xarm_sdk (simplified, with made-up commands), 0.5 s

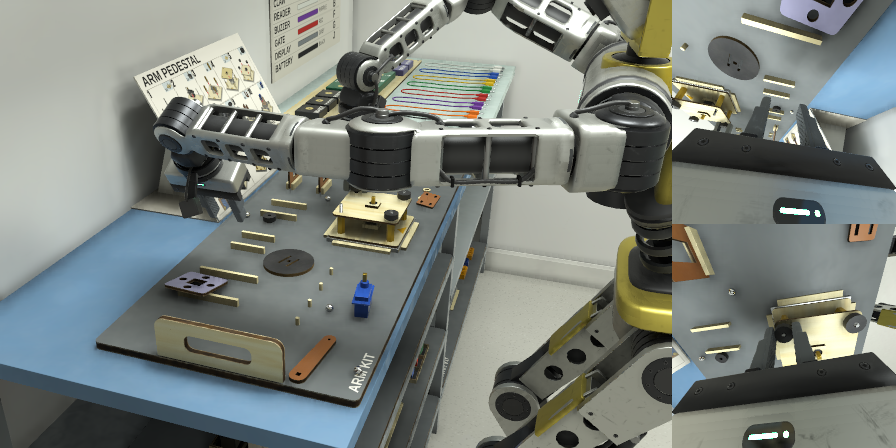R 476 -27 80, 0 -1 -100, -99 -11 0, 23. L 613 213 107, 2 -53 -85, 100 4 0, 37. Base. Camera 97 1110 588, 31 -84 -44, -94 -35 1
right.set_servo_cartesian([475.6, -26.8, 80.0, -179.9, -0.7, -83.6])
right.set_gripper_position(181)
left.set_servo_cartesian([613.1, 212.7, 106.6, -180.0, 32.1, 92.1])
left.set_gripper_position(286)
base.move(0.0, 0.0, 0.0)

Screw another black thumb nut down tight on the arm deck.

right.set_servo_cartesian([475.4, -26.9, 80.1, -179.8, -0.2, -76.3])
right.set_gripper_position(297)
left.set_servo_cartesian([612.9, 213.1, 106.7, -180.0, 32.1, 92.1])
base.move(-0.1, 0.0, 0.0)
